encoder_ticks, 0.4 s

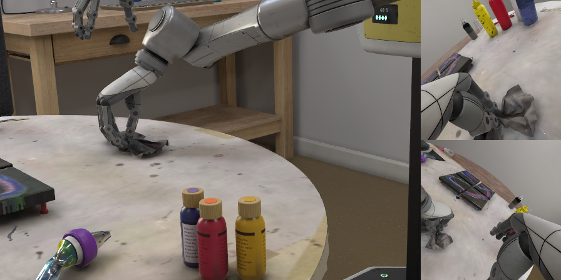R joints 19 88 -5 129 70 -74 47, 548 -439 213, 0 0 -100, 100 0 0, 104, tips 9 -10 133, 25 112 135, 7 113 135, -11 113 131. L joints 87 1 -90 72 48 -62 82, 637 -276 18, 0 0 -100, -93 37 0, 0, tips 17 -42 134, 27 -55 136, 5 -53 136, -11 -52 131. Torso joints 590. Camera 1280 833 357, -59 -76 -26, -78 62 -5
2261,3048,1987,3514,2850,1203,2579,104,9,-10,133,25,112,135,7,113,135,-11,113,131,3033,2054,1024,2866,2597,1338,2982,0,17,-42,134,27,-55,136,5,-53,136,-11,-52,131,590

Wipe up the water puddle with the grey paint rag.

2263,3049,1987,3513,2852,1203,2579,104,9,-10,133,25,112,135,7,113,135,-11,113,131,3044,2037,1015,2867,2601,1333,3003,0,20,-69,123,21,-38,129,5,-44,131,-11,-52,131,589
